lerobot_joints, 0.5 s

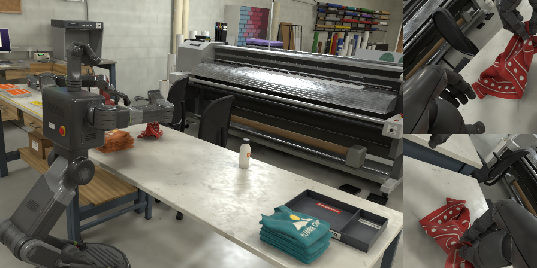R joints 89 7 -84 67 76 -50 12, 591 123 153, 8 10 -99, 62 77 13, 0, tips 14 36 125, 21 51 126, 3 51 126, -13 47 122, -28 49 109. L joints 108 71 -103 108 78 -48 25, 527 310 191, 14 -4 -99, -94 31 -15, 36, tips 15 -21 124, 21 -72 126, 4 -73 125, -12 -73 122, -28 -75 109. Torso joints 279. Base. Camera -858 -1490 778, 73 60 -31, 65 -76 6
{"right_j1.pos": 88.7, "right_j2.pos": 6.8, "right_j3.pos": -83.7, "right_j4.pos": 67.3, "right_j5.pos": 75.8, "right_j6.pos": -49.6, "right_j7.pos": 11.6, "right_grip.pos": 0, "right_thumb_x.pos": 14.3, "right_thumb_y.pos": 36.3, "right_thumb_z.pos": 125.1, "right_index_x.pos": 20.8, "right_index_y.pos": 50.9, "right_index_z.pos": 125.8, "right_middle_x.pos": 2.8, "right_middle_y.pos": 51.0, "right_middle_z.pos": 126.0, "right_ring_x.pos": -12.9, "right_ring_y.pos": 46.8, "right_ring_z.pos": 122.1, "right_little_x.pos": -27.8, "right_little_y.pos": 49.3, "right_little_z.pos": 109.3, "left_j1.pos": 108.4, "left_j2.pos": 70.6, "left_j3.pos": -102.8, "left_j4.pos": 107.6, "left_j5.pos": 77.5, "left_j6.pos": -47.6, "left_j7.pos": 25.2, "left_grip.pos": 38, "left_thumb_x.pos": 15.1, "left_thumb_y.pos": -21.4, "left_thumb_z.pos": 124.4, "left_index_x.pos": 20.9, "left_index_y.pos": -72.4, "left_index_z.pos": 125.6, "left_middle_x.pos": 3.8, "left_middle_y.pos": -72.7, "left_middle_z.pos": 125.4, "left_ring_x.pos": -12.5, "left_ring_y.pos": -72.8, "left_ring_z.pos": 121.8, "left_little_x.pos": -27.9, "left_little_y.pos": -75.1, "left_little_z.pos": 109.0, "t1.pos": 279.1, "forward.pos": 0.0, "left.pos": 0.0, "turn_left.pos": 0.0}

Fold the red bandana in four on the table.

{"right_j1.pos": 95.4, "right_j2.pos": 10.6, "right_j3.pos": -82.1, "right_j4.pos": 75.6, "right_j5.pos": 66.5, "right_j6.pos": -51.6, "right_j7.pos": 30.1, "right_grip.pos": 0, "right_thumb_x.pos": 18.9, "right_thumb_y.pos": 68.7, "right_thumb_z.pos": 110.4, "right_index_x.pos": 19.2, "right_index_y.pos": 32.9, "right_index_z.pos": 117.5, "right_middle_x.pos": 4.4, "right_middle_y.pos": 42.2, "right_middle_z.pos": 120.9, "right_ring_x.pos": -12.8, "right_ring_y.pos": 46.4, "right_ring_z.pos": 121.9, "right_little_x.pos": -27.7, "right_little_y.pos": 50.0, "right_little_z.pos": 109.3, "left_j1.pos": 108.2, "left_j2.pos": 70.6, "left_j3.pos": -103.0, "left_j4.pos": 107.5, "left_j5.pos": 77.3, "left_j6.pos": -47.3, "left_j7.pos": 25.3, "left_grip.pos": 38, "left_thumb_x.pos": 14.8, "left_thumb_y.pos": -20.6, "left_thumb_z.pos": 124.6, "left_index_x.pos": 20.8, "left_index_y.pos": -72.3, "left_index_z.pos": 125.9, "left_middle_x.pos": 3.8, "left_middle_y.pos": -72.9, "left_middle_z.pos": 125.5, "left_ring_x.pos": -12.5, "left_ring_y.pos": -72.9, "left_ring_z.pos": 121.7, "left_little_x.pos": -27.9, "left_little_y.pos": -75.2, "left_little_z.pos": 109.0, "t1.pos": 281.0, "forward.pos": 0.1, "left.pos": -0.1, "turn_left.pos": 0.0}
